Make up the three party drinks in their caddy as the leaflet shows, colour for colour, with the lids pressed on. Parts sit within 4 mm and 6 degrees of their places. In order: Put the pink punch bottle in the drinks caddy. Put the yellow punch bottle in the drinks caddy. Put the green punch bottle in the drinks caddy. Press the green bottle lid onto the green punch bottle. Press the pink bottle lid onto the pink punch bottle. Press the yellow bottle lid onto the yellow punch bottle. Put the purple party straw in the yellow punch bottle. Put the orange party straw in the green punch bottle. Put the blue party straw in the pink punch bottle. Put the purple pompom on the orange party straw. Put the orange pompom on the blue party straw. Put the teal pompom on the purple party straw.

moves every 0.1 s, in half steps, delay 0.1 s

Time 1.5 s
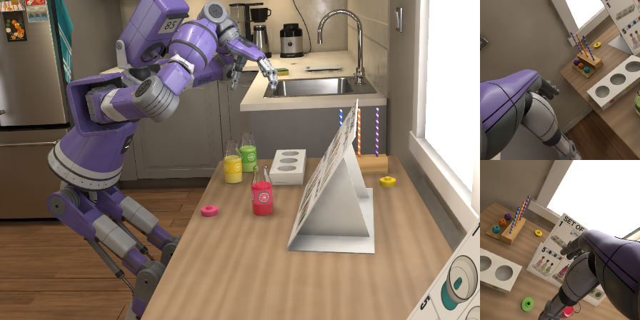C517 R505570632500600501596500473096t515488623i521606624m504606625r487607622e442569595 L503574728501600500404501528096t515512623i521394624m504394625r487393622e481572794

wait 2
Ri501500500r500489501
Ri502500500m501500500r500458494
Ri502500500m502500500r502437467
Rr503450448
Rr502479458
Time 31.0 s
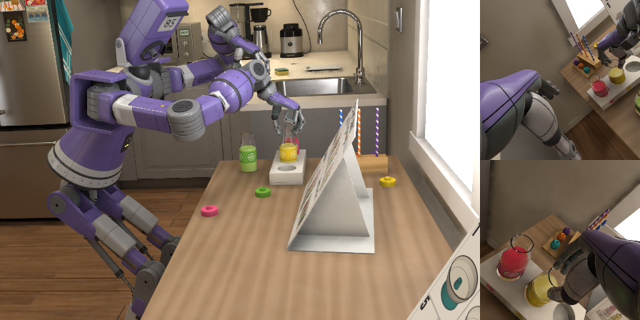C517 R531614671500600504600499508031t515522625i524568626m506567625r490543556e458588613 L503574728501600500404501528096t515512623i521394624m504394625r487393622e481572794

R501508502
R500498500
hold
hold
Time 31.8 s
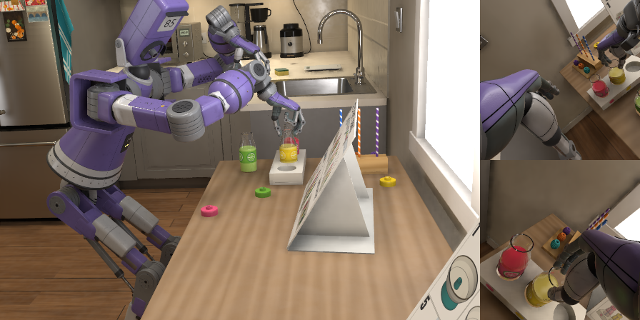C517 R531614671500600504600500508031t515522624i524568626m506568625r490543556e458588613 L503574728501600500404501528096t515512623i521394624m504394625r487393622e481572794

Rt501505499i500497499m500498499
Rt500499500i500501500m500501500
Rt500499500i499501500m500501500
Rt500499500i499502500m500502500
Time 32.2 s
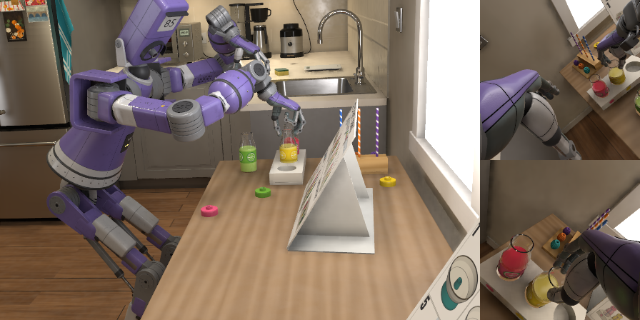C517 R531614671500600504600499508034t515520625i524569626m506569625r490543556e458588614 L503574728501600500404501528096t515512623i521394624m504394625r487393622e481572794

Rt500498500i500502500m500502500
Rt500495500i500507500m500506500r500499502
Rt500490500i500511500m500511500r500499505
Rt500489500i500513500m500513500r500497506
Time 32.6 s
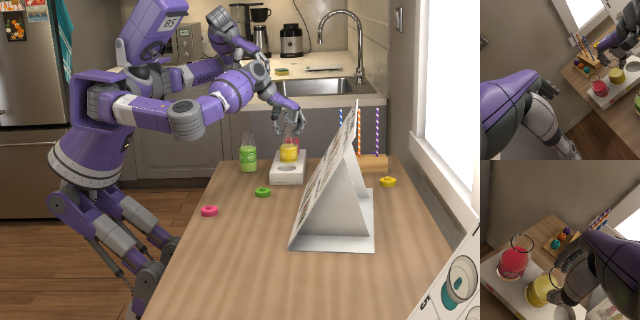C517 R531614671500600504600499508047t515515625i524577626m507576625r490542558e458588614 L503574728501600500404501528096t515512623i521394624m504394625r487393622e481572794

Rt500493500r500498506
Rr500499505
hold
Rr500500502
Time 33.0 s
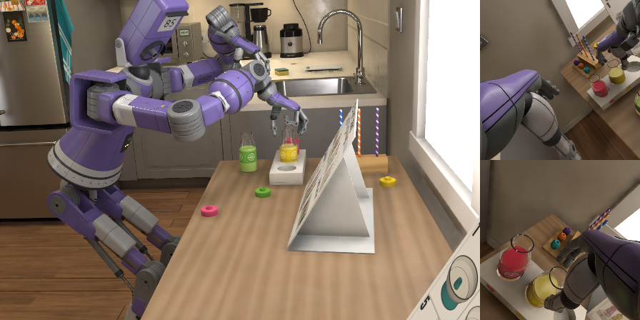C517 R531614671500600504600499508062t515508625i524585626m507585625r490540565e458588614 L503574728501600500404501528096t515512623i521394624m504394625r487393622e481572794

Rr500500501
hold
hold
R502496499
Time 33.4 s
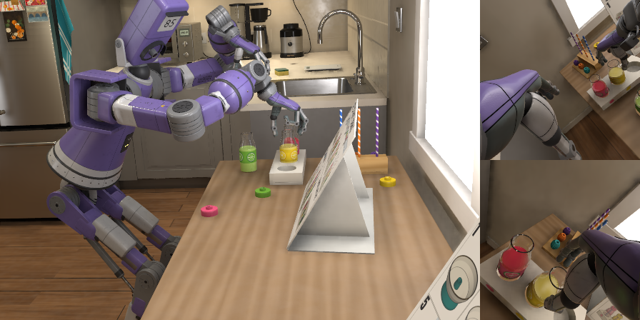C517 R531614671500600504600499508062t515508625i524585626m507585625r490540566e458588614 L503574728501600500404501528096t515512623i521394624m504394625r487393622e481572794

R502490499498500501500
R501478502
R497468503498500501500
R496460501496500500500
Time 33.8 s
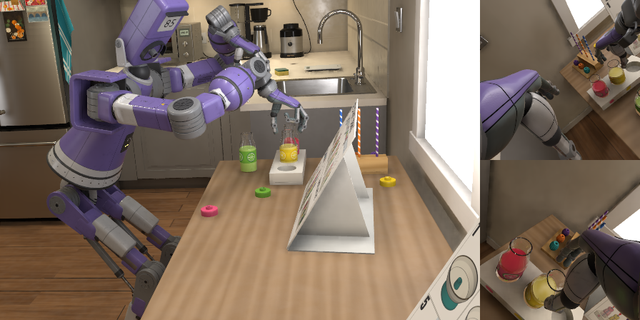C517 R531610671500600503600500508062t515508625i524585626m507585625r490540566e459585614 L503574728501600500404501528096t515512623i521394624m504394625r487393622e481572794

R494458502
R487464505
R478472509498500501500e503490501
R467482509
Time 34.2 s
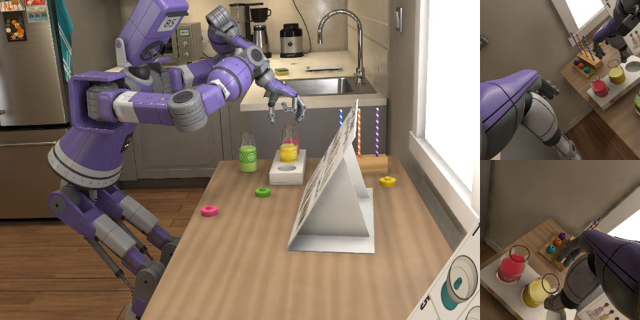C517 R529603672500600501600500508062t515508625i524585626m507585625r490540566e460581615 L503574728501600500404501528096t515512623i521394624m504394625r487393622e481572794

R459492510
R455498511
R452504515
R453502516
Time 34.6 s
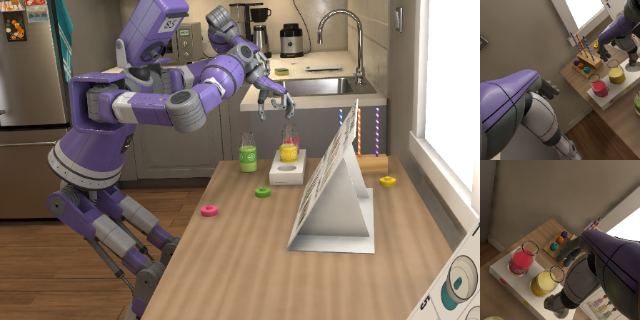C517 R519601675500600500600500508062t515508625i524585626m507585625r490540566e458581613 L503574728501600500404501528096t515512623i521394624m504394625r487393622e481572793

R453500516
R453498516
R451498517
R451498517
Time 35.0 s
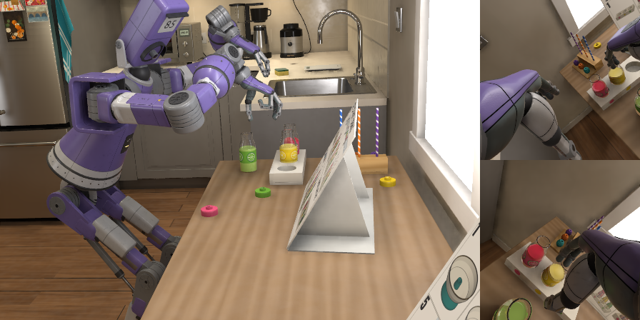C517 R509601678500600500600500508062t515508625i524585626m507585625r490540566e457581611 L503574728501600500404501528096t515512623i521394624m504394625r487393622e481572793

R450500515
R457508510
R465518509
R478528509
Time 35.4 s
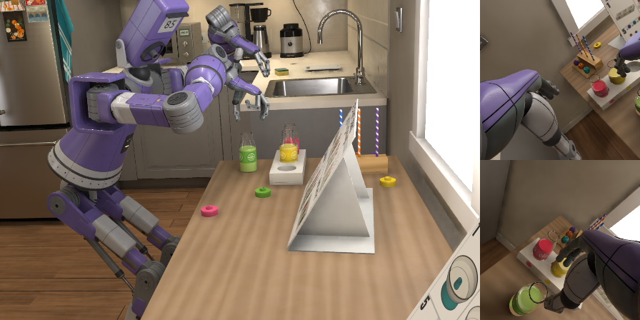C517 R500603681500600500600500508062t515508625i524585626m507585625r490540566e457582611 L503574728501600500404501528096t515512623i521394624m504394625r487393622e481572793

R488536507500500500500
R495544504
R498546501
R499542498
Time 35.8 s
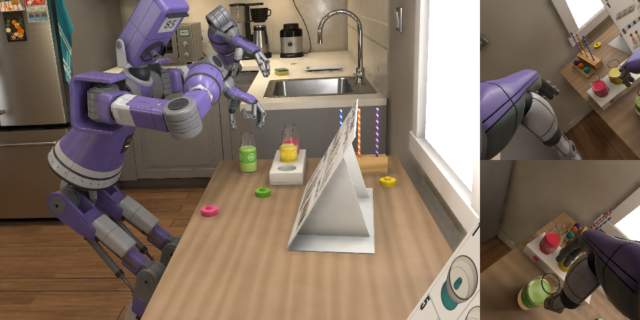C517 R498610682500600500600500508062t515508625i524585626m507585625r490540566e456585610 L503574728501600500404501528096t515512623i521394624m504394625r487393622e481572793

R499538498
R500526500
R501518502
R501508502
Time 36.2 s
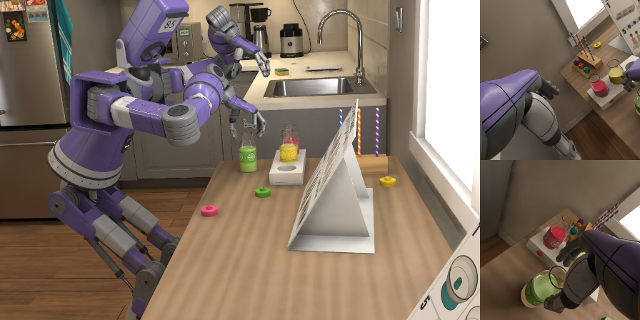C517 R498617682500600500600500508062t515508625i524585626m507585625r490540566e455590609 L503574728501600500404501528096t515512623i521394624m504394625r487393622e481572793

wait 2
Rt500502500i500498500m500497500
Rt500504500i500496500m500495500
Rt500504500m500495500
Rt500504500i500496500m500495500
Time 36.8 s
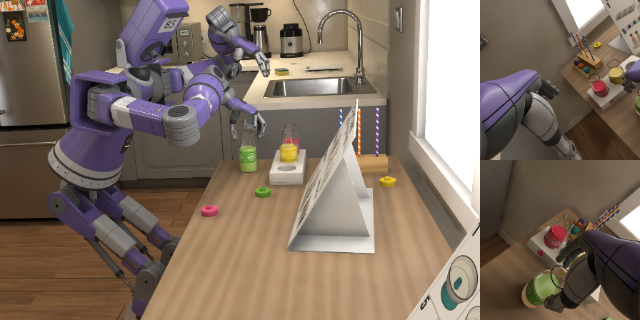C517 R498617682500600500600500508059t515509625i524584626m506582625r490540566e455590609 L503574728501600500404501528096t515512623i521394624m504394625r487393622e481572793

Rt500504500i500495500m500495500
Rt500504500i500495500m500495500
Rt500504500i500495500m500495500
Rt500504500i500494500m500495500
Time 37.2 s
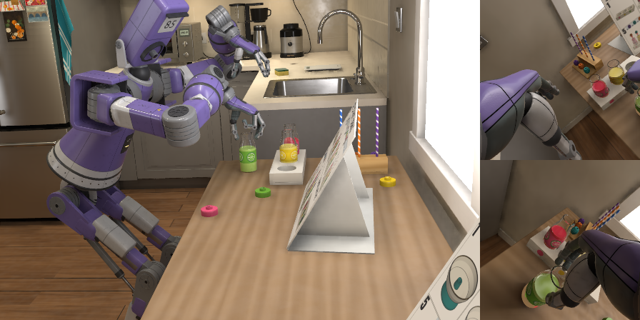C517 R498617682500600500600500508047t515515625i524577626m506575625r490540566e455590609 L503574728501600500404501528096t515512623i521394624m504394625r487393622e481572793

Rt500504500i500494500m500495500
Rt500505500i500494500m500495500
Rt500505500i500494500m500495500
Rt500500499i500493500m500498500
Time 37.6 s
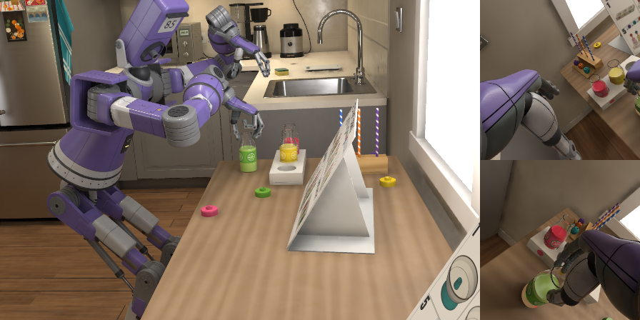C517 R498617682500600500600500508037t515519625i524571626m506570625r490540566e455590609 L503574728501600500404501528096t515512623i521394624m504394625r487393622e481572793

Rt500502500i500498500
Rt501512498i499495498m500495498r500500499
Rt502523495i498491497m499491497r500500497
Rt502524494i498489497m499490496
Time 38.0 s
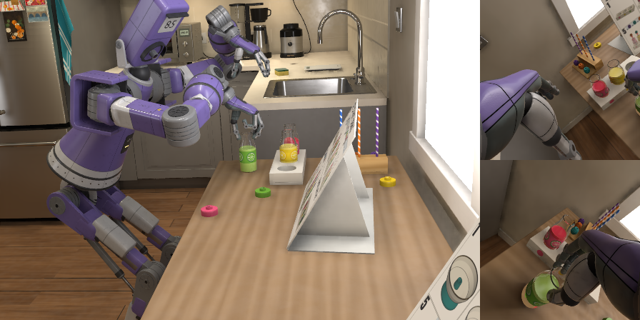C517 R498617682500600500600500508034t515519625i524568626m506569625r490540566e455590609 L503574728501600500404501528096t515512623i521394624m504394625r487393622e481572793

Rt501520495m500490497r500500497
Rt501519496r500500497
Ri499490497
Rm499491497r500500497
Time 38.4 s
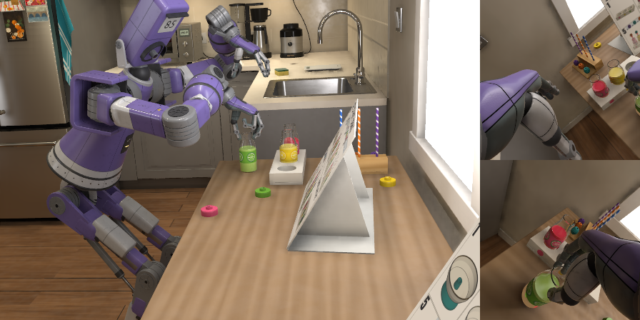C517 R498617682500600500600500508032t515521624i524567626m507568625r490540561e455590609 L503574728501600500404501528096t515512623i521394624m504394625r487393622e481572793

R500496500
R500490500r500501497
R501478502
R501468502t502522494i499489497m500490496e509488507
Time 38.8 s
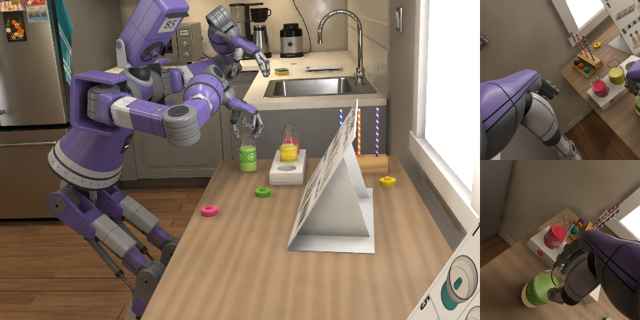C517 R498616682500600500600500508032t515521624i524567625m506568625r490541558e455589609 L503574728501600500404501528096t515512623i521394624m504394625r487393622e481572793

R502460499t502525494i498488497m500489496r500501499 Le499498503
R501454497t502527492i498487496m500487495
R500450496r500501499
R502454493r500501499
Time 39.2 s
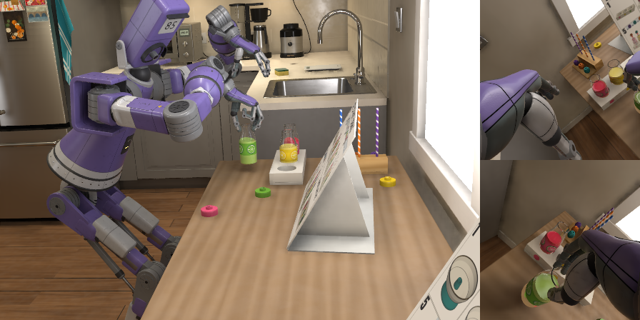C517 R498609682500600500600500508031t515521624i524567625m506568625r490542557e457586610 L503573728501600500404501528096t515512623i521394624m504394625r487393622e481572794

R505464485
R508472477
R512482465500502500500
R516490459
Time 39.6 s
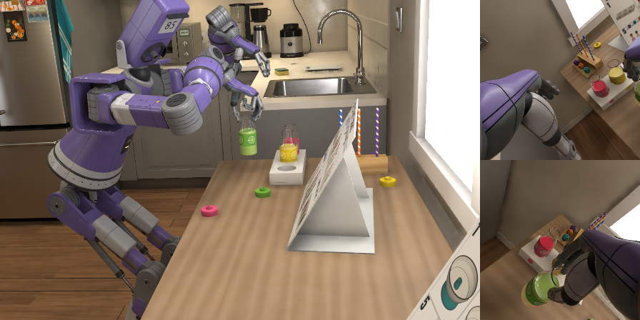C517 R500601678500600500600500508031t515522624i524567625m506568625r490543556e455581608 L503574728501600500404501528096t515512623i521394624m504394625r487393622e481572794

R517496455500502500500
R516498453500502500500
R517498450500504500500
R518498452
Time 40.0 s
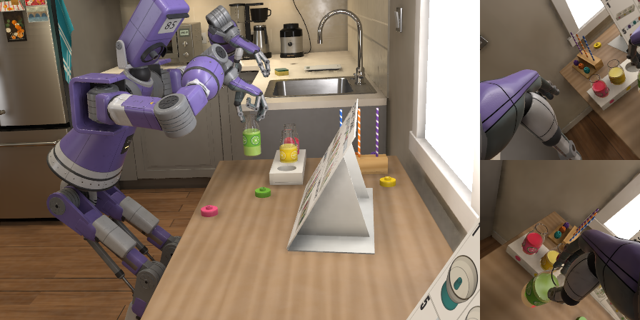C517 R503600669500600501600500506031t515522624i524567625m506568625r490543556e450582602 L503574728501600500404501528096t515512623i521394624m504394625r487393622e481572794

R520498458
R524498463500502500500
R530498467
R537498473499504498500
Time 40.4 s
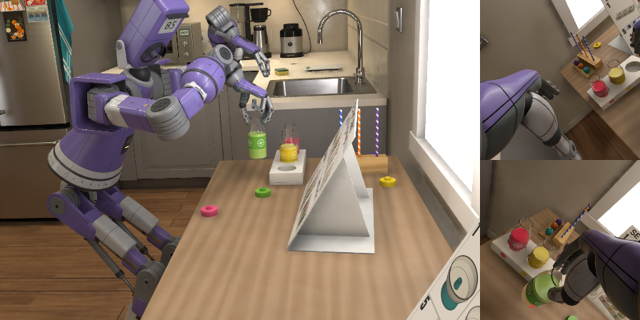C517 R508600660500600501600500504031t515522624i524567625m506568625r490543556e447583599 L503574728501600500404501528096t515512623i521394624m504394625r487393622e481572794

R541496478499504498500
R545496478500504500500
R548498479500504500500
R550500480
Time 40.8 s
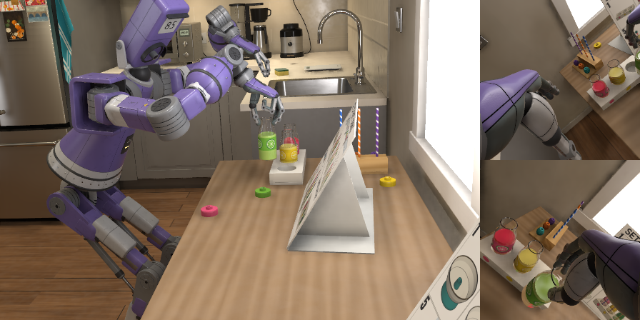C517 R517600655500600501600500502031t515522624i524567625m506568625r490543556e449582601 L503574728501600500404501528096t515512623i521394624m504394625r487393622e481572794

R545502484499504498500
R540504487499504498500
R529510491
R518516497
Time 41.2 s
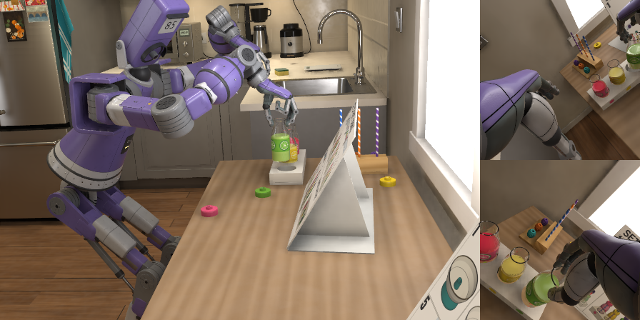C517 R526601651500600500600500499031t515522624i524567625m506568625r490543556e451582603 L503574728501600500404501528096t515512623i521394624m504394625r487393622e481572794

R510518498
R506514498
R501508497
hold
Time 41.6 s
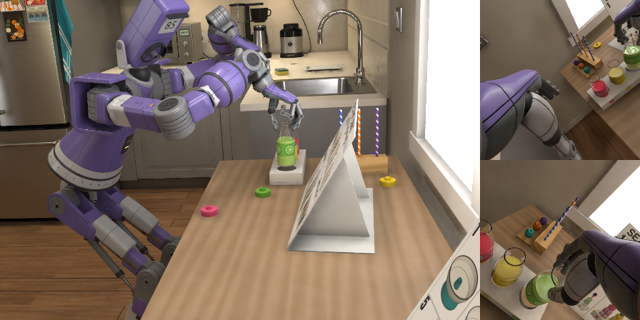C517 R528605651500600500600500499031t515522624i524567625m506568625r490543556e452584603 L503574728501600500404501528096t515512623i521394624m504394625r487393622e481572794

hold
hold
hold
hold
